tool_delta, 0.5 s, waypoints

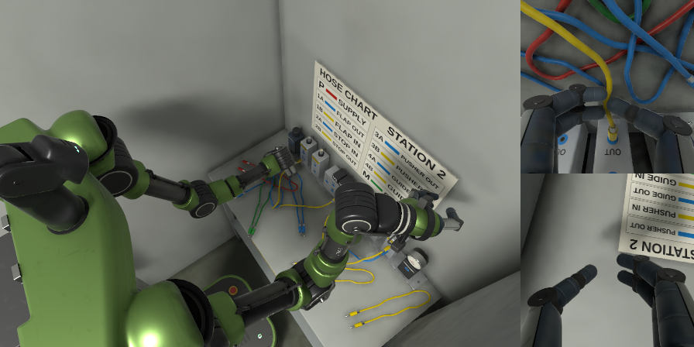R 317 668 307, 69 57 45, -65 21 73, 24, tips 0 -21 145, 12 20 147, -12 20 147. L 9 1242 781, 24 97 10, -39 0 92, 0, tips 0 8 130, 12 -8 131, -12 -9 130. Base. Camera 1277, -8 85 52, 100 10 0

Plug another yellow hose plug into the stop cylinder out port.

R500500500500500500501t500500500i500500500m500500500 L499497505500500500501t500491494i500507497m500505498 B500500500
